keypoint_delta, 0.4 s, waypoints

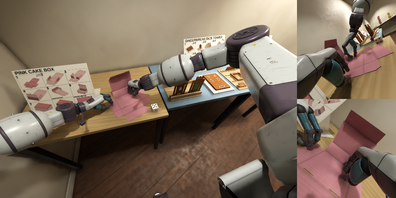R -119 619 591, -11 98 13, -65 -17 74, 8, tips 22 45 152, 30 73 154, 6 73 155. L -282 614 476, 34 85 40, -54 53 -65, 14, tips 21 -41 153, 30 -75 154, 6 -76 155. Base. Camera 643, 0 76 65, 100 0 0

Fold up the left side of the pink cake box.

R500510501503501498497500505t500497501i500500500m500500500 L512498512501500498502500497t500501500i500501500m500500500 B500500500
